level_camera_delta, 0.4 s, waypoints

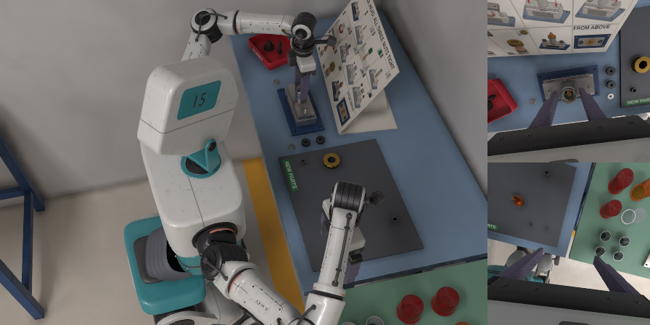R 173 1253 631, 0 100 0, 32 0 -95, 128. L 126 1331 1261, 0 100 0, 20 0 -98, 54. Base. Camera 1425, -4 81 59, 100 4 0

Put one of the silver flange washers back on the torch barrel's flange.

R500500500 L476467542500500500479 B500500500
